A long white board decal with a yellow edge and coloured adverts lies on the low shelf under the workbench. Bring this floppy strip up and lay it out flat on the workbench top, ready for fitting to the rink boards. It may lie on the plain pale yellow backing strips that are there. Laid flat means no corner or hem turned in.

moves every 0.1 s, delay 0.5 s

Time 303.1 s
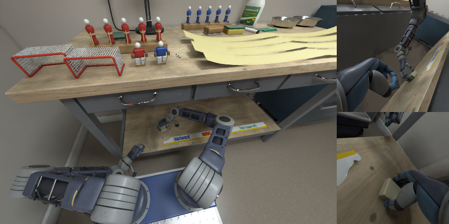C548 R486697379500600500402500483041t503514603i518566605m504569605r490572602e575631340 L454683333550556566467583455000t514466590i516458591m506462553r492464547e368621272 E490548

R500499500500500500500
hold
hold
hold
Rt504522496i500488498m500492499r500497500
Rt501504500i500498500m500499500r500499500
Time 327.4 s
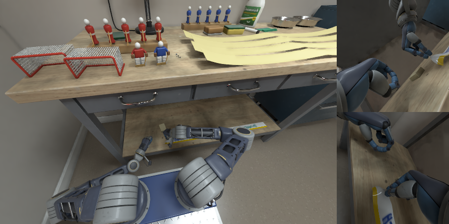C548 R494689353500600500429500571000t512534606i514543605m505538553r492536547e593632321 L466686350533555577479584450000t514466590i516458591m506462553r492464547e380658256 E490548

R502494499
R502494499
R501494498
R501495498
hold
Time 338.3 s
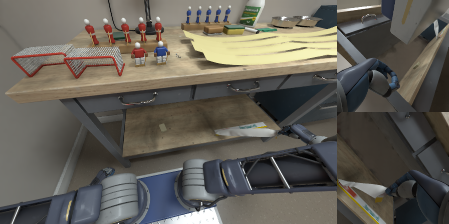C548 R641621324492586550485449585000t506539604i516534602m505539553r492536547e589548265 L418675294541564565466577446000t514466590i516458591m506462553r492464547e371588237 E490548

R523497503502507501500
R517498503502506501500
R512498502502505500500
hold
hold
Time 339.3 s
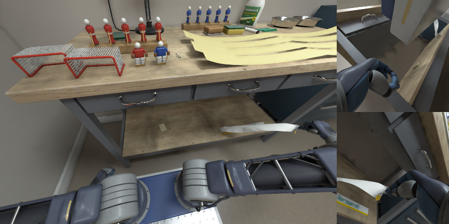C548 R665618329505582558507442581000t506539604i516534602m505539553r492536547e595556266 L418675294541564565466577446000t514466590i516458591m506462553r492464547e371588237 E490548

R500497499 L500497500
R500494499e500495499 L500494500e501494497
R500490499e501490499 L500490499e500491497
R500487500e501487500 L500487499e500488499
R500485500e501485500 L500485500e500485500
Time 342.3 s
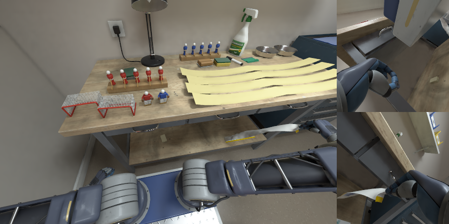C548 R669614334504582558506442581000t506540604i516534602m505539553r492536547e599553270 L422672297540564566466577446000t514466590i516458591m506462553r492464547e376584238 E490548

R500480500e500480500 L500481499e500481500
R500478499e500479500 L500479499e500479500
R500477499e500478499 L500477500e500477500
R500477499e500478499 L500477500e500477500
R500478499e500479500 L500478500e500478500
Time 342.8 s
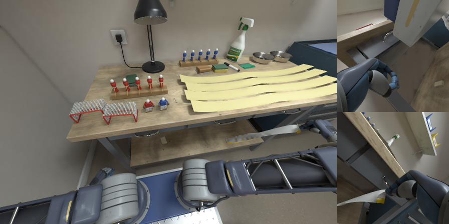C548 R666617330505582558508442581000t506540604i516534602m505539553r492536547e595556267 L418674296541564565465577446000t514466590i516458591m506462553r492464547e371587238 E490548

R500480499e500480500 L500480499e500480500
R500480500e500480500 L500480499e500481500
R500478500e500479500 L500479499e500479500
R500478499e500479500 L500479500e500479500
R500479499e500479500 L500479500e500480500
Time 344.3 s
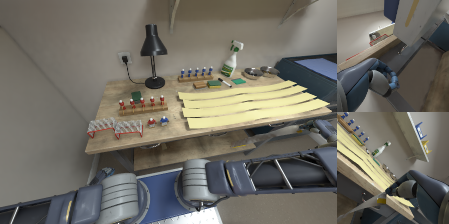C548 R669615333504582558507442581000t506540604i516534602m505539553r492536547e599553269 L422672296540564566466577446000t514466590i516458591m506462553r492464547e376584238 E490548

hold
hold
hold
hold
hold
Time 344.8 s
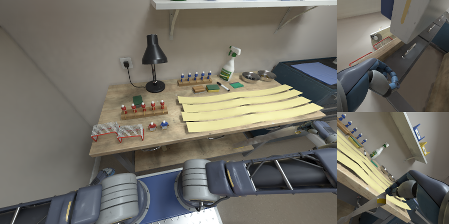C548 R671620332504582558506442581000t506540604i516534602m505539553r492536547e602558268 L424678294540564566466577446000t514466590i516458591m506462553r492464547e377591236 E490548

hold
hold
hold
hold
R501497496
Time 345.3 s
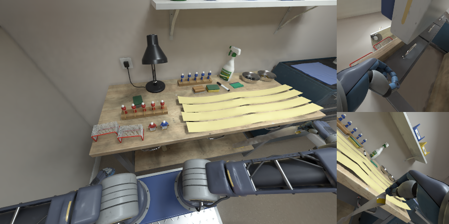C548 R671620332504582558506442581000t506540604i516534602m505539553r492536547e602558268 L424678294540564566466577446000t514466590i516458591m506462553r492464547e377591236 E490548

R502495494500501500500
R503492491500503500500
R504490488500504500500
R505487485500505500500
R506485484500505500500
R506483485500506500500
R505481486500506500500
R503480489500506500500
R503479491500506500500
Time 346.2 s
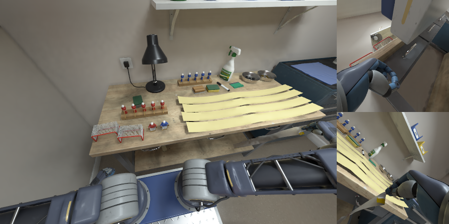C548 R673617328507582557510442581000t506540604i516534602m505539553r492536547e600556266 L424678294540564566466577446000t514466590i516458591m506462553r492464547e377591236 E490548

R502478493500506500500
R501477494500506500500
R500476495500505500500
R500476496500505500500
R500476497500505499500
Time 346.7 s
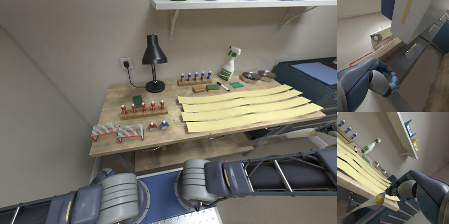C548 R675608321513582556519442580000t506540604i516534602m505539553r492536547e594550265 L424678294540564566466577446000t514466590i516458591m506462553r492464547e377591236 E490548

R500476497500504500500e488490498
R500477497500504500500
R500478498500504500500
R500480500500504500500
R500483499500503500500
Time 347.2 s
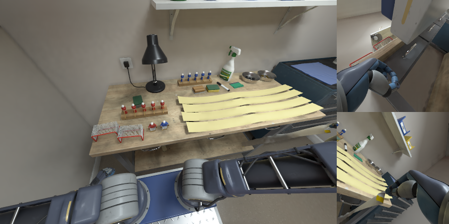C548 R676596319519582554527443577000t506540604i516534602m505539553r492536547e587543265 L424678294540564566466577446000t514466590i516458591m506462553r492464547e377591236 E490548

R500488499500502500500
R500491499
R500495499500501500500
hold
hold
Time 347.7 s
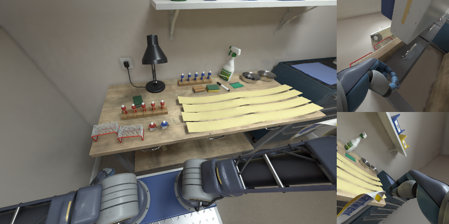C548 R676584318523582552532443575000t506540604i516534602m505539553r492536547e582539266 L424678294540564566466577446000t514466590i516458591m506462553r492464547e377591236 E490548

hold
hold
hold
hold
hold
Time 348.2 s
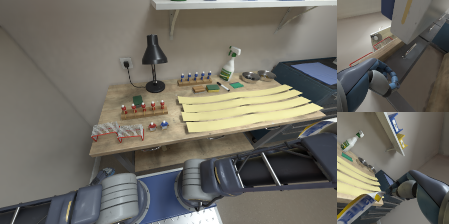C548 R676581318524582552534443575000t506540604i516534602m505539553r492536547e581539266 L424678294540564566466577446000t514466590i516458591m506462553r492464547e377591236 E490548

hold
hold
R500498499 L500498499
R500494499e500495499 L500494499e500494499
R500490499e501490499 L500490499e500490499
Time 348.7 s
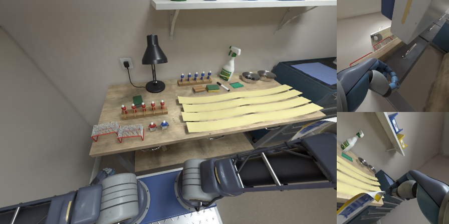C548 R676581318524582552534443575000t506540604i516534602m505539553r492536547e581539266 L424678294540564566466577446000t514466590i516458591m506462553r492464547e377591236 E490548

R501486499e501486499 L500486500e500486500
R500483499e501483500 L500482500e500483500
R500478499e500480500 L500478500e500478500
R500475499e499479500 L500475499e501475500
R500475499e499479501 L500475499e501475501
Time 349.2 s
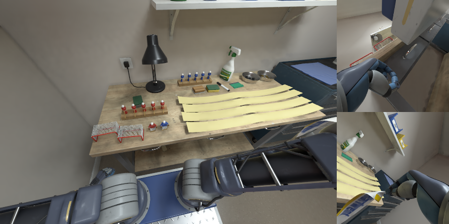C548 R676580318524582552534443575000t506540604i516534602m505539553r492536547e581537266 L424676294540564566466577446000t514466590i516458591m506462553r492464547e378588236 E490548

R500477499e500479501 L500478499e500478500
R500478500e500479500 L500479500e500479500
R500478499e500480500 L500479500e500479500
R500480499e500481500 L500480499e500480500
R500481499e501481500 L500481499e500481500
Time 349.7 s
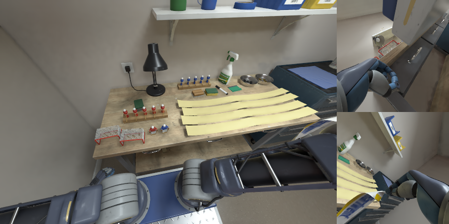C548 R673577317524582552534443575000t506540604i516534602m505539553r492536547e577534266 L421673295540564565466577446000t514466590i516458591m506462553r492464547e374585238 E490548

R501480499e501480500 L500480499e500480500
R501480499e501479500 L500479500e500480500
R500479499e500479500 L500478500e500479500
R500479499e500479500 L500479499e500479500
R500478499e500479500 L500478499e500478500
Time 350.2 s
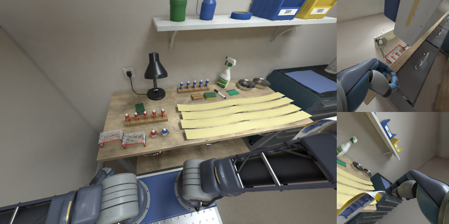C548 R678572320523582552533443575000t506540604i516534602m505539553r492536547e583530268 L426669295540564566466577445000t514466590i516458591m506462553r492464547e380580237 E490548

R500479499e500479500 L500479499e500479500
R500479499e500479500 L500480499e500480500
R500478499e500479500 L500479499e500479500
R500479499e500479500 L501479500e500479500
R500479499e500479500 L501478500e500479500
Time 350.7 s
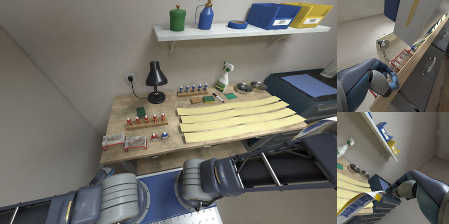C548 R679579313524582552535443574000t506540604i516534602m505539553r492536547e583537263 L427675293541564565466577446000t514466590i516458591m506462553r492464547e380587235 E490548

R500480499e501479500 L500479499e500480500
R500479499e500479500 L500479499e500479500
R500479499e500480500 L500479499e500479500
R500478499e500480500 L500479500e500479500
R500479499e500480500 L500480500e500480500
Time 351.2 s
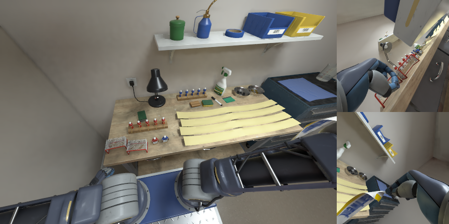C549 R675578313524582552534443575000t506540604i516534602m505539553r492536547e579535262 L422674292540564565466577446000t514466590i516458591m506462553r492464547e376586234 E490548

R500480499e501480500 L500480499e500481500
R501480499e501480500 L500480499e500480500
R501479499e501480500 L500479499e500479500
R500480499e500480500 L500479499e500480500
R500479499e500480500 L500479499e500479500
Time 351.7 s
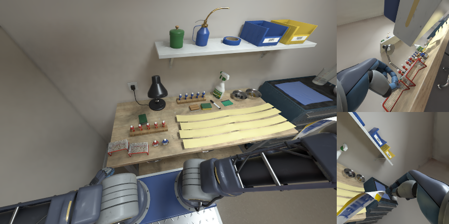C547 R676571320524582552534443575000t506540604i516534602m505539553r492536547e580529268 L423668296540564566466577446000t514466590i516458591m506462553r492464547e377579238 E490548

R500480499e500480499 L500481500e500481500
R500483499e501480499 L500484500e499484499
R500488499e502483499 L500487499e498488499
R500492499e501489500 L500491499
hold
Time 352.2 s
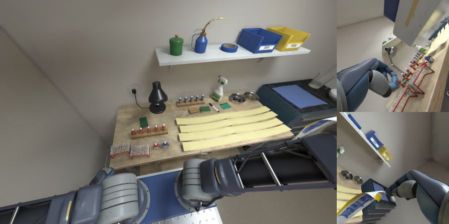C548 R677577317524582552534443575000t506540604i516534602m505539553r492536547e582536265 L425674294540564566466577446000t514466590i516458591m506462553r492464547e379586236 E490548

hold
hold
hold
hold
hold
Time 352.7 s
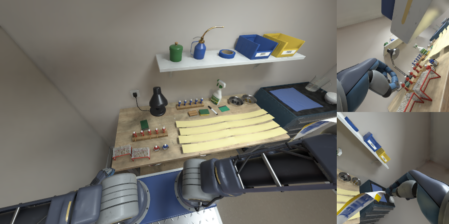C548 R678581316524582552534443575000t506540604i516534602m505539553r492536547e583538265 L426678295540564565466577446000t514466590i516458591m506462553r492464547e379590237 E490548

hold
E486502
E459506
E425512
E395516
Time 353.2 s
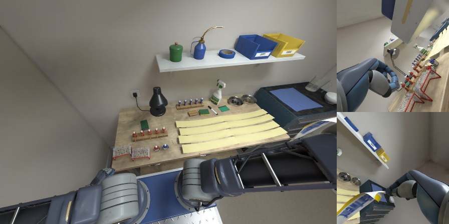C548 R678581316524582552534443575000t506540604i516534602m505539553r492536547e583539265 L426678295540564565466577446000t514466590i516458591m506462553r492464547e379590237 E490548

E378519
E378519
E395516
E428511
hold
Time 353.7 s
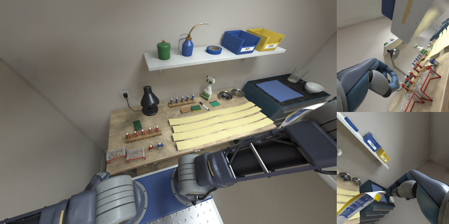C549 R665579331520582554528443577000t506540604i516534602m505539553r492536547e574537272 L415676288535564569470577443000t514466590i516458591m506462553r492464547e373589226 E475550

hold
hold
hold
hold
hold
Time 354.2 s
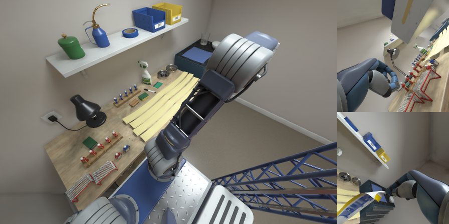C554 R579581411485582555479443579000t506540604i516534602m505539553r492536547e538539311 L399678233489564576508577436000t514466590i516458591m506462553r492464547e400590159 E447555

hold
L501499500
L500498503499502500500
L499497507498504500500
L497496511496507500500
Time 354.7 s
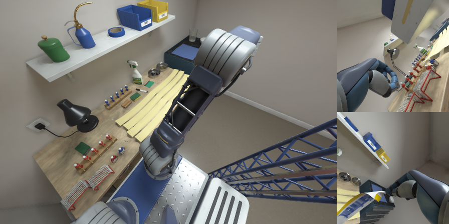C554 R569576416481582554473443578000t506540604i516534602m505539553r492536547e536533313 L402672225484564575513577437000t514466590i516458591m506462553r492464547e409585151 E445555

L496495515495509501500
L494494519494512502500
L494493522493514502500
L494492524493515502500
L493491524493515501500
L493492524493515501500
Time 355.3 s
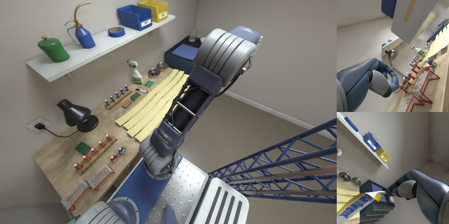C554 R569576416481582554473443578000t506540604i516534602m505539553r492536547e536533313 L401671230490568573506573432000t514466590i516458591m506462553r492464547e404581156 E445555

L493492524493515502500
L494492524493515502500
L494492524492515502500
L494492524492515502500e489482538
L494491524493515502500
